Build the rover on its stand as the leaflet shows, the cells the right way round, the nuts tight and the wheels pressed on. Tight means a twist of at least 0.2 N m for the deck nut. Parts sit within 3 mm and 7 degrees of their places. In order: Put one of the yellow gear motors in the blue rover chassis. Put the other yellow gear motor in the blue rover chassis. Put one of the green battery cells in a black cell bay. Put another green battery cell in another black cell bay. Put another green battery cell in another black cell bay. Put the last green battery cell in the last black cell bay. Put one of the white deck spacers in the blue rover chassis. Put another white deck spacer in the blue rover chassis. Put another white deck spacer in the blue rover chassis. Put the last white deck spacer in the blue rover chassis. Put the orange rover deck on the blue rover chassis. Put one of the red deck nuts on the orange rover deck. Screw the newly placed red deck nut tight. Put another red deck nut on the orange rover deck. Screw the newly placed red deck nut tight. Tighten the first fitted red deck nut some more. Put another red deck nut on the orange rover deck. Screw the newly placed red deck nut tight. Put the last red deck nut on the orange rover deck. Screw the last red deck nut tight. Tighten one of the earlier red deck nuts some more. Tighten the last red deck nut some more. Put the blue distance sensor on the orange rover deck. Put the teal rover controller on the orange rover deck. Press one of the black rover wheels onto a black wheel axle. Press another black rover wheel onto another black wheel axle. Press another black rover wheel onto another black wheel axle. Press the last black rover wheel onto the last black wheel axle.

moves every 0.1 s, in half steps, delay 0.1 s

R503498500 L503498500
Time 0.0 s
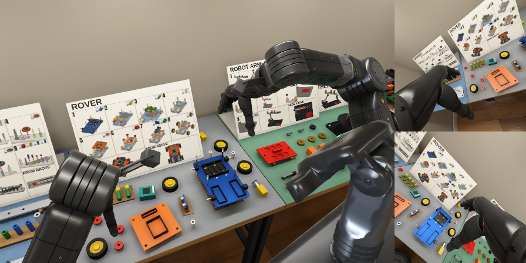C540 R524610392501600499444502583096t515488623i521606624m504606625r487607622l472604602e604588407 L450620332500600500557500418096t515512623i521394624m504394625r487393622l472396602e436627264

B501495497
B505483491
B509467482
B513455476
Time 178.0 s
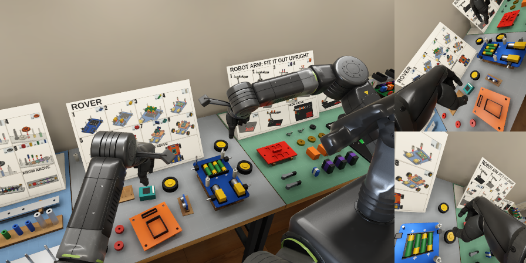C540 R528645424500600499512501599017t515524624i515569626m506544574r490540566l479540559e603593420 L466641373500600501487501401016t515475624i515431626m506456574r490460566l479461560e456617275

R563452498500466500500e590460500
R568462498500462500500
R569460499500460500500
R570462502500460500500
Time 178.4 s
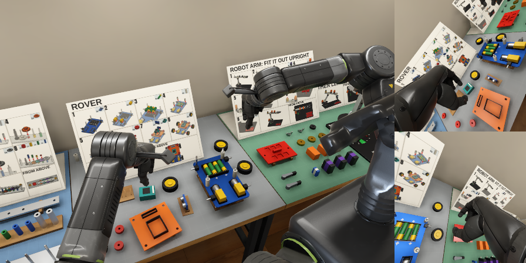C540 R540635424500600499490501600017t515524624i515569626m506544574r490540566l479540559e620587421 L466641373500600501487501401016t515475624i515431626m506456574r490460566l479461560e456617275

R570462502498462499500
R568462501498462499500e594512501
R569462499500460500500
R569460499500460500500
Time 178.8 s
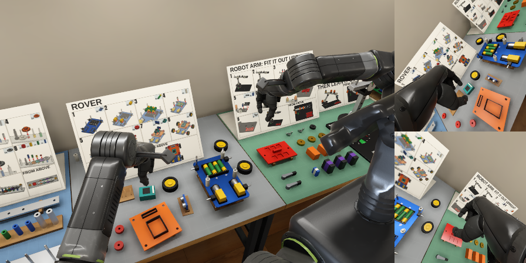C540 R553628425501600498464502593017t515524624i515569626m506544574r490540566l479540559e639589423 L466641373500600501487501401016t515475624i515431626m506456574r490460566l479461560e456617275

R568460501500460500500e583536501
R568462501500460500500
R569464499500460500500
R567464500500462500500
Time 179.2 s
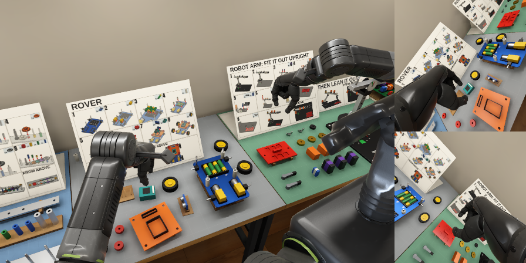C540 R566621425501600499440501580017t515524624i515569626m506544574r490540566l479540559e656595422 L465641373500600501487501401016t515475624i515431626m506456574r490460566l479461560e456616275

R561464501498464499500
R547474501498472499500
R532484499500482500500
R515492498500492500500
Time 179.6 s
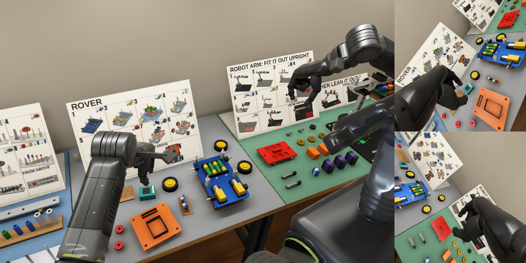C540 R577615425501600499424501565017t515524624i515569626m506544574r490540566l479540559e667600420 L466641373500600501487501401016t515475624i515431626m506456574r490460566l479461560e456616275

hold
hold
L501498498
hold
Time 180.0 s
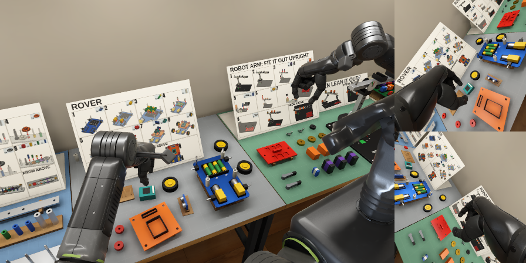C540 R580614425501600499421501561017t515524624i515569626m506544574r490540566l479540559e669601419 L466641373500600501487501401016t515475624i515431626m506456574r490460566l479461560e456616275

B501503498
B503513491
B506528481
B510541472
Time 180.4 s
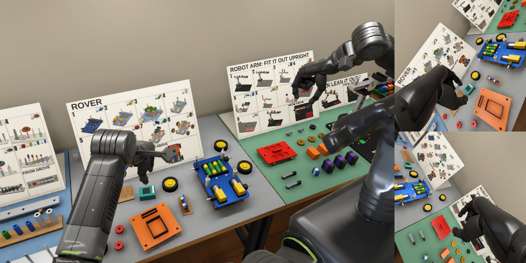C540 R580614425501600499421501562017t515524624i515569626m506544574r490540566l479540559e668601418 L465641374500600501486501401016t515475624i515431626m506456574r490460566l479461560e454616275

B513551466
B514557462
B514558461
B514554463
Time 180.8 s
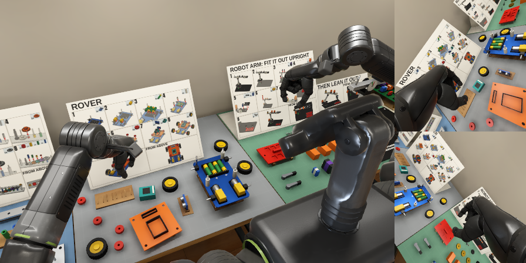C540 R568613419501600499428502570017t515524624i515569626m506544574r490540566l479540559e658601406 L449641380500600501476501403016t515475624i515431626m506456574r490460566l479461560e432617282

B512546469
B509535476
B505520486
hold
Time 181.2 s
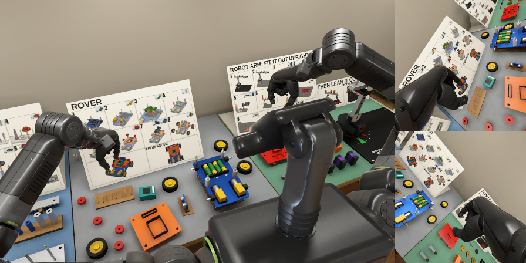C540 R559614416501600499434502575017t515524624i515569626m506544574r490540566l479540559e647601394 L437642388501600501468501405016t515475624i515431626m506456574r490460566l479461560e410616292

hold
hold
hold
hold
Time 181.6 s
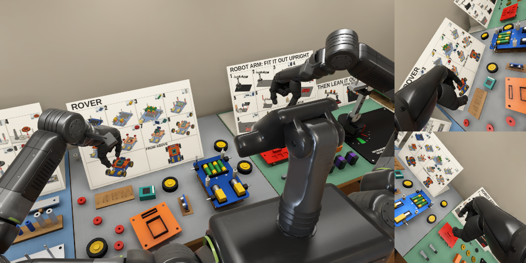C540 R561614416501600499435501576017t515524624i515569626m506544574r490540566l479540559e646601393 L438641388500600501467501406016t515475624i515431626m506456574r490460566l479461560e408616294

hold
hold
hold
Re496508505 L495490502501500503500e498510506
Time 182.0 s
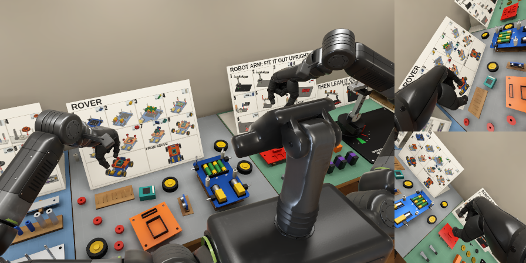C540 R559614416501600499435502576017t515524624i515569626m506544574r490540566l479540559e646601393 L437641388500600501467501406016t515475624i515431626m506456574r490460566l479461560e408616293

L481484505503500503500
L458468514507498505500
L441452520512498509500
L431446523513498511500
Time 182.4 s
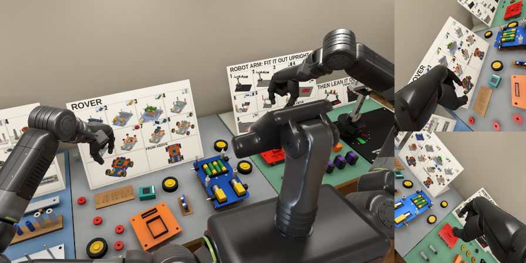C540 R559614416501600499435502576017t515524624i515569626m506544574r490540566l479540559e645602394 L432637390498600504468503405016t515475624i515431626m506456574r490460566l479461560e408618294

L428450519512498513500
L425450522514498514500
L424452524515498512500
L425454533515498512500e505478519
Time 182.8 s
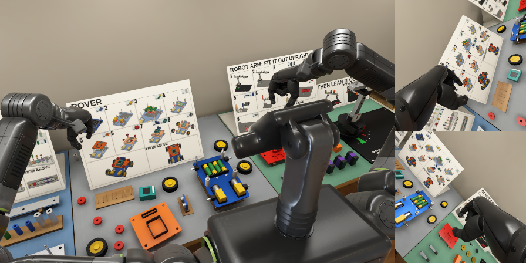C540 R559614416501600499435502576017t515524624i515569626m506544574r490540566l479540559e645602394 L417628395490599513468509406016t515475624i515431626m506456574r490460566l479461560e408615296

Re500500500 L424460537513498511500
L423466543512500513500
L426468547513500511500
L434482548510500508500
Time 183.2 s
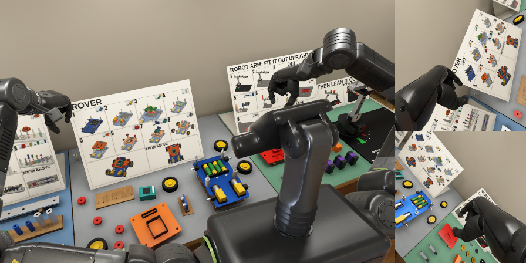C540 R559613416501600499435501576017t515524624i515569626m506544574r490540566l479540559e645602394 L401620403483596521468514406016t515475624i515431626m506456574r490460566l479461560e410610301

L445488547507498505500
L457498545
L470506540503500503500
L479512533
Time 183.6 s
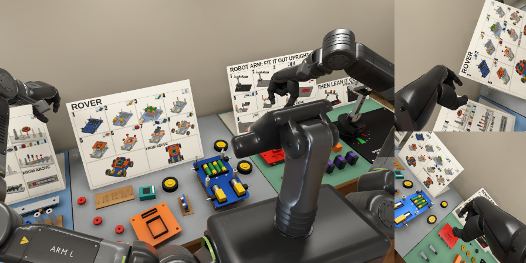C540 R559614416501600499435502576017t515524624i515569626m506544574r490540566l479540559e645602394 L390619413480595524468517407016t515475624i515431626m506456574r490460566l479461560e411607310

L485514527
L493510519
L498504512
L502500505
